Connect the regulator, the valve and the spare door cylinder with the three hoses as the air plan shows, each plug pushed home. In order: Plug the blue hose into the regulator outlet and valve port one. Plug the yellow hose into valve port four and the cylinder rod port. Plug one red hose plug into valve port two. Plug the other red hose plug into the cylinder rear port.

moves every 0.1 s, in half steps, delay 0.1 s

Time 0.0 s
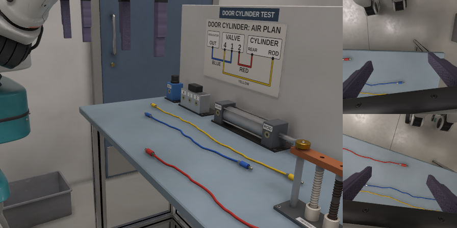C517 R482523457500600500436500577128e476463382 L426523522500600500436500577128e363469562

hold
B500500505
B500500518
B500500535
R500500503 B500500550
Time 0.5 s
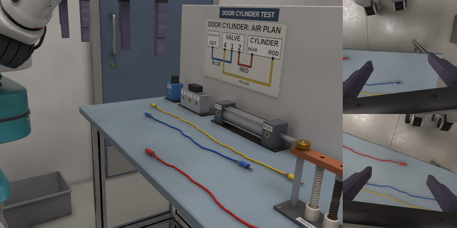C517 R482523463500600500432500573128e479463388 L422523525500600500432500573128e357469561

R498500504 L497500502 B500500560
B500500565
B500500564
B500500558
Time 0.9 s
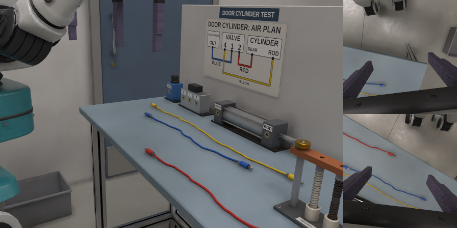C517 R476523484500600500419500559128e488463410 L405523533500600500419500559128e335469556

B500500547
R502500499 B500500532
L502500499 B500500515
R502500496 L504500499 B504500496
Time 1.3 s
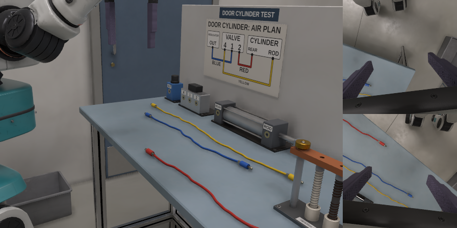C517 R472523494500600500414500550128e491463422 L396523536500600500413500550128e324469552

B513500478
B523499462
R505502503 B532498449
B538498439
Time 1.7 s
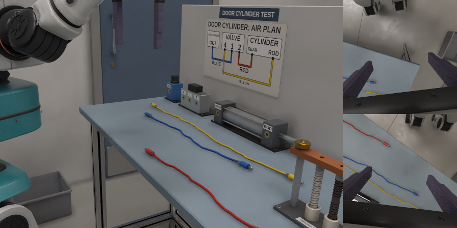C517 R481523490500600500419500559128e493463417 L410523540500600500419500559128e340469563

B541498434
L502500499 B541498434
B538498438
R499500498 B533498447
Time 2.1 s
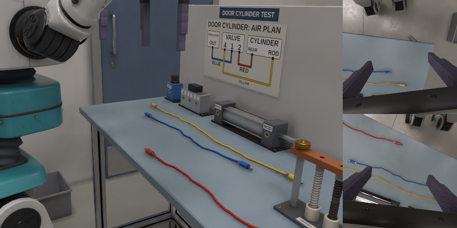C517 R499523483500600500433500574128e496463408 L439523546500600500432500574128e375469582

B525499460
B515499476
B505500491
R496498501 L494498499
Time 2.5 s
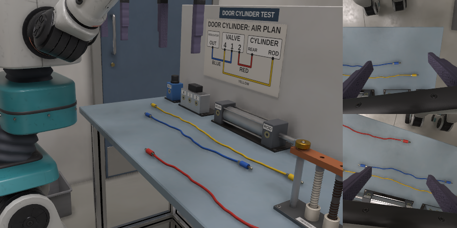C517 R505523478500600500439500579128e496463404 L452523546500600500439500579128e391469587

hold
R501500502
hold
hold
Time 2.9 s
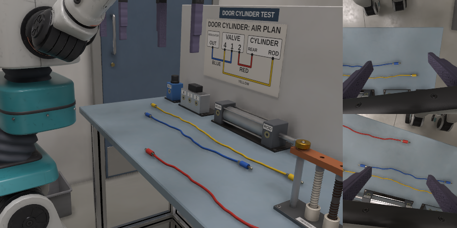C517 R505523478500600500439500579128e496463404 L451523546500600500439500579128e389469587

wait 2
R502500499
R505500496500504500500
R513498490502508499500
R519496482502512496500
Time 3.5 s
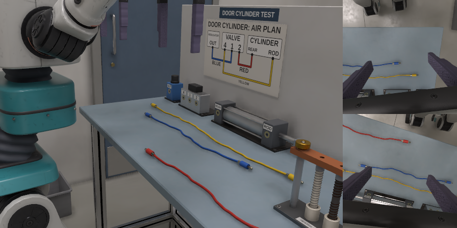C517 R506523478500600500440500580128e496464403 L451522546500600500439500579128e390469587

R524494476502516496500e488500479
R531494471502522496500e485498474
R536494464502526496500e484504470
R540494456503530495500e483510462
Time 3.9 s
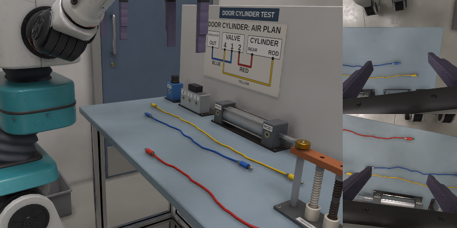C517 R512522472503600502452500588128e493464397 L451522546500600500439500579128e390469588

R542496450505534496500e482514458
R544498443506536498500e480516455
R543502438506538498500e479520453
R543506435506542498500e480526452
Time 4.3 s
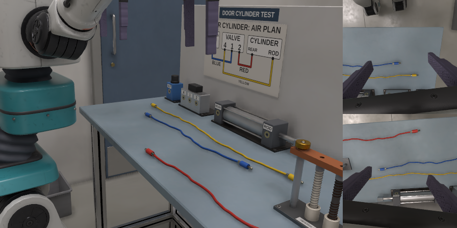C517 R520521462506600505473497596128e490467390 L451522546500600500439500579128e390469588

R541512432507544499500e481532454
R537518430508544501500e481538454
R534526433508544504500e484544457
R528536438508542507500e488548461
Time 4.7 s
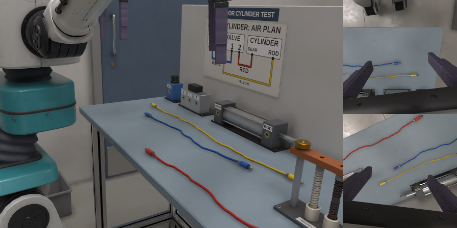C517 R529524446508599510510489599128e485478377 L451523546500600500439500579128e390469588

R524544446507542509500e493552465
R521550453509540511500e497556470
R517556464507538512500e502560476
R513562475505534513500e509564485
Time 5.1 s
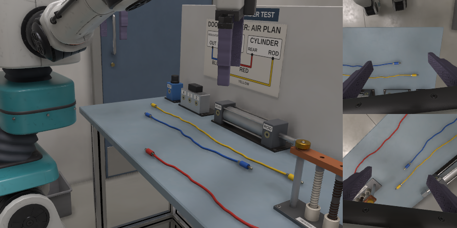C517 R535535435504599516541484590128e484491370 L451522546500600500439500579128e390469588

R510564487504530515500e511560491
R506566501504528515500e517560499
R504566512501524514500e526560507
R503562523498520514500e532554515
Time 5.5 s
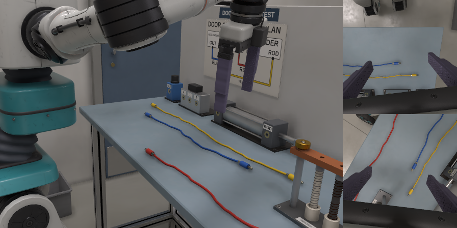C517 R537549433496598520562487578128e488504369 L451522546500600500439500579128e390469587

R503558533497518512500e534548524
R504552538495514509500e536544530
R504544540491512507500e537534534 Le502498499
R503538543488510504500e540522538
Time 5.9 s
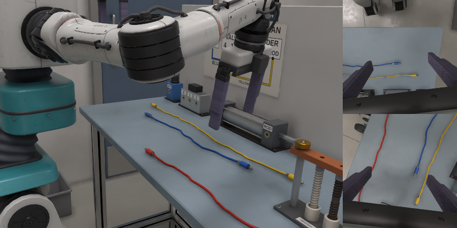C517 R537561440490598517572495570128e496513375 L451522546500600500439500579128e390469588

R507530548487510500500e542514544
R507526545486508498500e539506543
R508518537485506497500e534498540
R510510533485504494500e532490541
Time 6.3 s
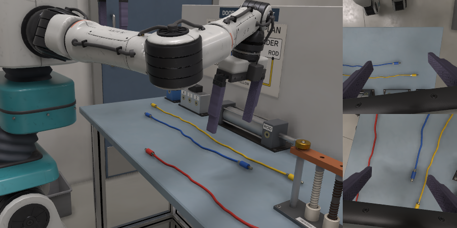C517 R539567450490599508576503565128e504515385 L451523546500600500439500579128e390469587

R513504530484506490500e528486539
R515500526484506490500e524482537 Le500500500
R516496520486504488500e520478535 Le498502501
R518494516486504485500e516480530
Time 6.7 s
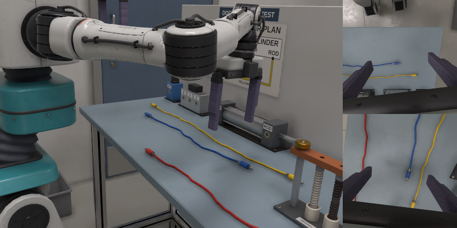C517 R542568456497600496579505561128e510511394 L451523546500600500439500579128e390469587

R517490512486506485500e513476530
R517488509487506487500e511478524
R518486506490504487500e508478519
R515490503491504489500e506478518
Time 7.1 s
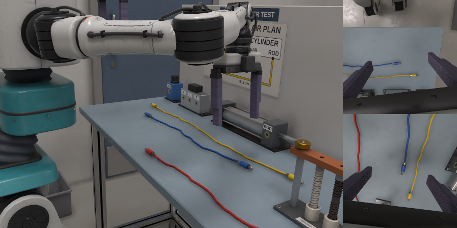C517 R545566458506599487582503558128e512508398 L451523546500600500439500579128e390469587

R514490502493504491500e505482516
R511490501495502494500
R507494499496502495500
R503496500
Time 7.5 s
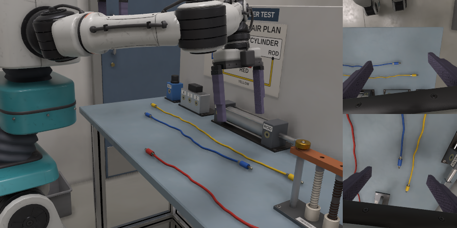C517 R548563459512597481583500555128e513503402 L451523546500600500439500579128e390469587

R501498502499500498500
hold
hold
hold
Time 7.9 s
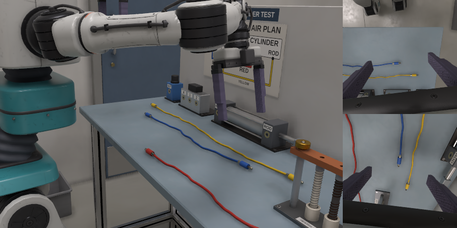C517 R549563459513597480584500555128e513503402 L451522546500600500439500579128e390469587

R500504497500500500460 L511520504503484500460
R502506496500500500460 L522538508504468499460
R503508495500500500460 L527546509506464498460
R502508496 L527546509507464499500
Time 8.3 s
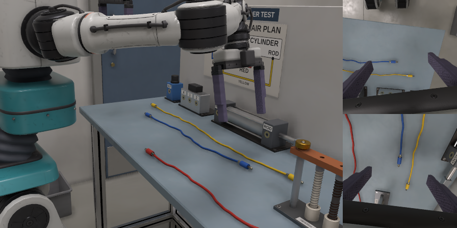C517 R549564458513597480584500555128e513504402 L454529547500600503425498566115e392470587

R502510496 L527544509507464499460
R502510496 L527544509508464497460
R502508496500500500460 L525546509508464497460
R502508496500500500460 L525544509506462498460e525500486
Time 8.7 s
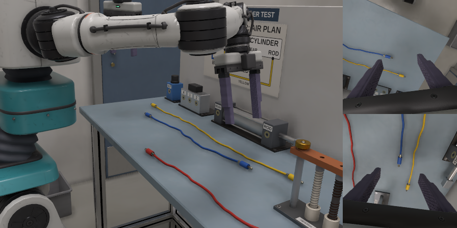C517 R549566457514597480584500555069e513505401 L460539549499600508410496543058e398471585

R502510496500500500465 L527544509506462498476
R502512496 L527544509506464498500
R502512496 L525544509506464498500
R502512496 L525544509507464499500
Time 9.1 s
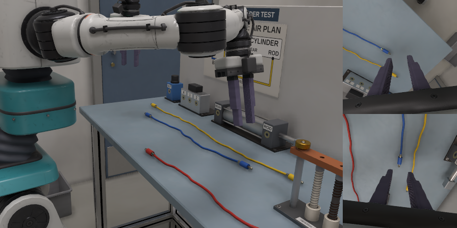C517 R550569456514597480584500555034e513506400 L466549551497599512401495515034e405472582

R502512496 L526544507507464499500
R502512496 L526546507506464498500
R502512496 L525546509508464497500
R502514496 L525544509508464497500e532510480
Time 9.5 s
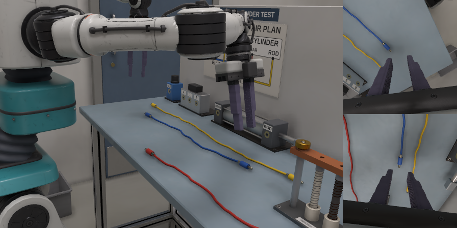C517 R550571455514597480584500555034e513506400 L471559553493598516401495487034e413475578

R502514496 L525544506506464498500e534512478
R502514496 L525544506506464498500
R502514496 L525546509506464498500
R502514496 L525544509506464498500
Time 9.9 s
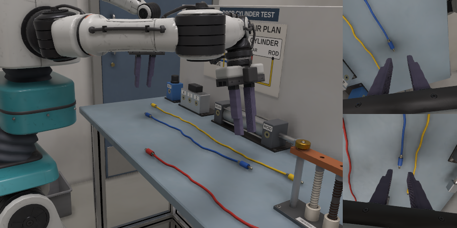C517 R551574455513597480584500555034e512507399 L477569555489598519409498460034e420479574

R502516496 L526544507506468498500
R502516496 L523542507506474498500
L514526505504486499500
R502502499 L506508501
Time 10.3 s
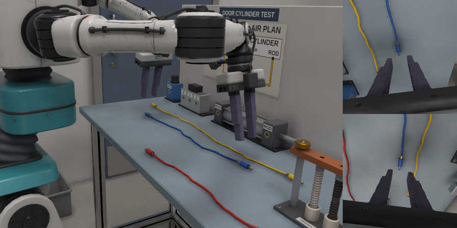C517 R551577454513597480584500555034e512508399 L482577556486597520418500443034e426485570

hold
L500500500
R498504501 L500504500
R498530501500498500500 L498528501
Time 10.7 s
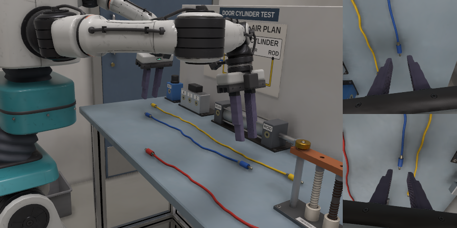C517 R551578454514597480584500555034e512508399 L482578556486597520418500443034e426485570

R498556501e502508506 L498556501498502501500e510526500
R498568501500498503500 L500570500e513532497
R501566502 L502568499499502498500
R500556500 L502554499
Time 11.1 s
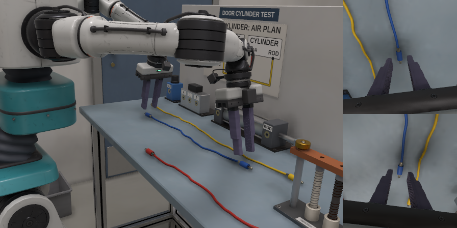C517 R551591454513597480583501556034e513511400 L482591556486597520417500444034e429492570

R498542501 L500540500
R500522500 L500522500
hold
hold
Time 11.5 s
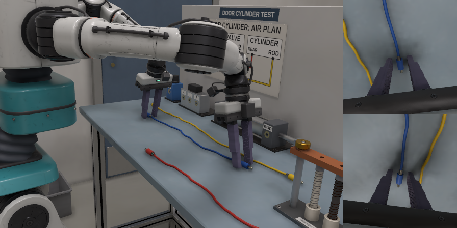C517 R551597454513597480583501556034e513513401 L481597556487597520417500444034e430496570

hold
R500500500500500500466 L500500500500500500466
hold
hold
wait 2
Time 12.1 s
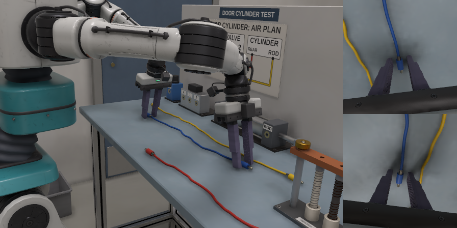C517 R551597454513597480583501556024e513513401 L481597556487597520417500444014e430496570

hold
hold
hold
R498466504 L501466502
R496432511502498499500 L502432506500502500500
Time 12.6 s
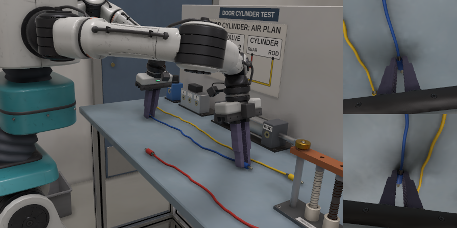C517 R551594454513597480583501556014e513512400 L482594556487597520417500444013e429494570

R490416523503488498500 L501416512501512502500e481454505
R487420535504476499500 L502418519501524504500e480454503
R483428549506470501500 L503424523501532504500e477458506
R478436563507468499500 L502434529501536504500e476470511
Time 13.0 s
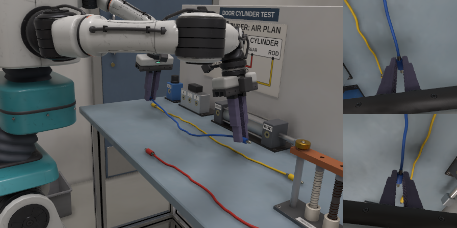C517 R548577462517598486573497568014e513507400 L482576560489597522409499458013e425484572

R472444575508468497500 L503444536501536504500e477476513
R469452583508468497500 L504452540501536504500e475480514
R466462590507468499500 L504462540500536503500e477486516
R463470595507470499500 L502470544501534504500
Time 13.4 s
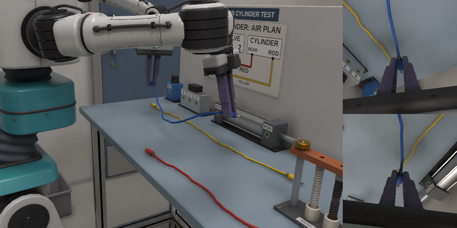C517 R542566479521598496554492584014e516504408 L483565568493597525401497485013e419480575

R460478598507470499500e513482559 L500478546501532504500
R460486598509470498500e510482558 L502484544501532502500
R461490599509472498500 L502492544501532502500
R459496600507472499500 L502496544502530503500
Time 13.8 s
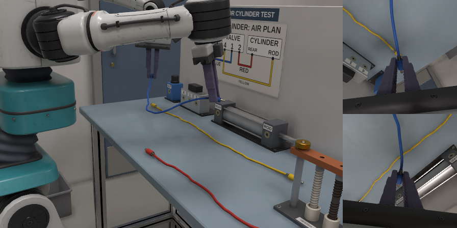C517 R533562501522597505534487593014e518500422 L483562578497596527401494510013e415479579

R459502600507472499500 L500502543501530504500
R458506599509472498500 L499506544500530503500
R458510599509472498500e498504565 L500510543501532502500
R461514599509472498500e493500569 L500514543501532502500
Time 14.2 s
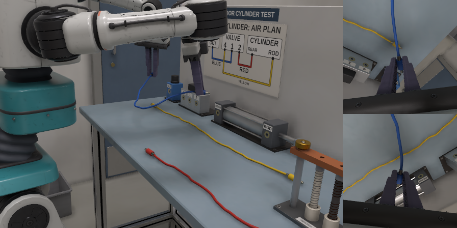C517 R524563523520597515514482597014e518501438 L483563587501596528406492533013e410482584

R460518598509470498500 L500520543501532504500
R461522596509470498500 L500524543501532504500
R463526595509468498500 L502526542501534502500
R465530591509468498500 L502530539501536502500e485516517
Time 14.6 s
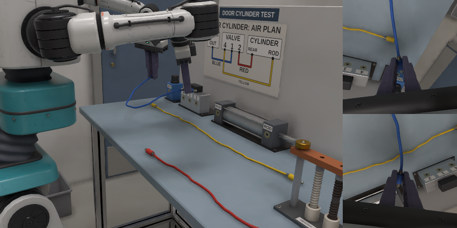C517 R515568544517596524491477597014e516504454 L483568597506596527417489555013e407486588

R469532583512468499500 L504534538502536503500
R475536575512468499500 L506536533501536504500
R479536567509468498500 L507536528500536503500
R484536561509468498500e486522531 L507536528501534502500
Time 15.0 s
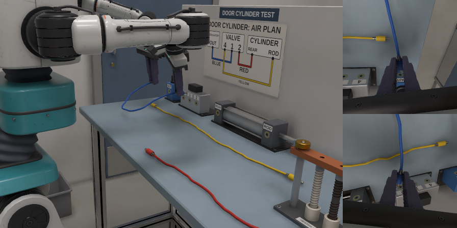C517 R509576561510594534467471590014e512511464 L484576604510596525436487576013e405491592

R490540556509472498500e485524530 L511540527501530502500
R498544550506478498500 L517544525501524502500
R510540543504488499500 L524542524501514502500
R522532534 L528532523
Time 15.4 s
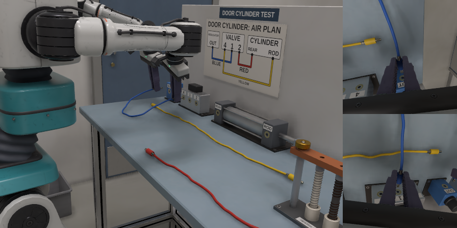C517 R508585572505592539453468582014e508517471 L488585610513596524451486586013e407498592

R516518518502500499500 L520518512
R507506505
hold
L498498501
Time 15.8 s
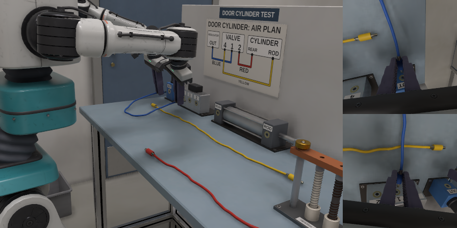C517 R511587575505592540453467582014e506518473 L490587611514596524451486586013e409501591

hold
hold
R503498500 L501500502
R507498499498502501500 L505500503497502500500
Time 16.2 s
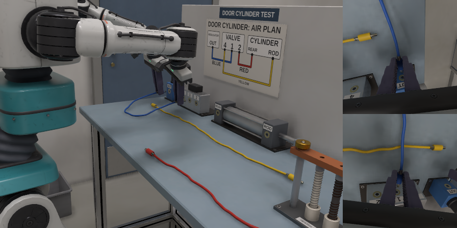C517 R511587575506592540453468582014e507518473 L490587612514596524451486586013e409501591

R510500503 L508500507
R509500505 L508500507
R509500505 L511500504
R509500505 L511500504
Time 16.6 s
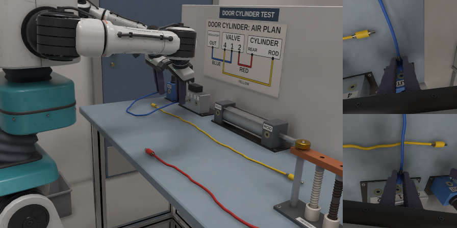C517 R513587576505592539453468582014e506519475 L492587613514596523451487586013e411502590

R509500505 L509500505
R509500505 L509500505
R511500504 L509500505
R509500505 L509500505
